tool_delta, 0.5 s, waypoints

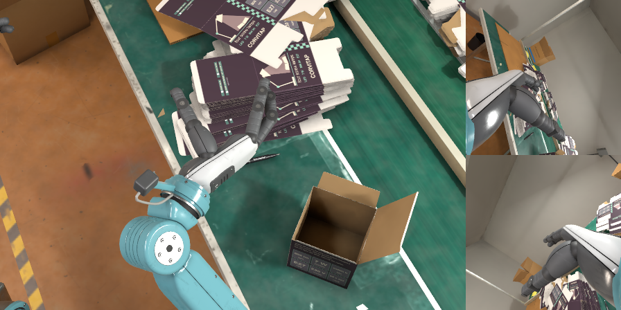R -17 739 520, -12 -13 98, 99 3 12, 96, tips 15 -12 123, 21 106 124, 4 106 125. L -423 918 753, 98 -17 -12, -17 -27 -95, 96, tips 15 12 123, 21 -106 124, 4 -106 125. Camera 1289, 0 87 50, 100 0 0

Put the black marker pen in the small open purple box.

R500500500500500500479i495500500m501439462
